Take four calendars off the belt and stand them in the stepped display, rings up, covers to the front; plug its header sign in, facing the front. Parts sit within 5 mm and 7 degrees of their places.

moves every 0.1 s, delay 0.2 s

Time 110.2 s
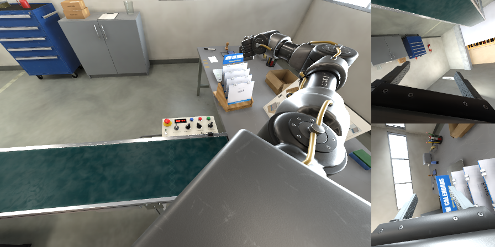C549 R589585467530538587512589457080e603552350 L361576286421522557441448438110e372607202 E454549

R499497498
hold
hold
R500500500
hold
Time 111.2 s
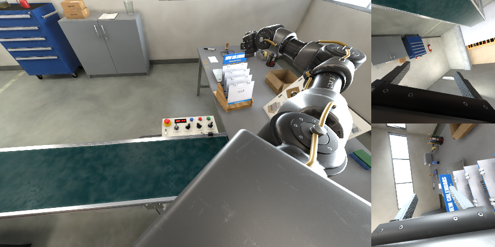C549 R588581464530539587512589456080e605552349 L361576286421522557441448438110e372607202 E454549

done
